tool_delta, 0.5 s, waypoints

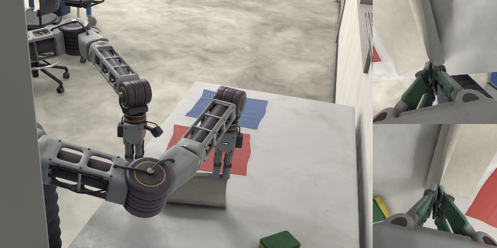R 145 780 1214, -2 100 -3, 7 3 100, 2. L -115 779 1236, 0 100 -2, -7 -2 -100, 2. Camera 889, 2 46 89, 100 -5 0

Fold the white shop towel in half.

R496591527496499499498 L493410528503500499498
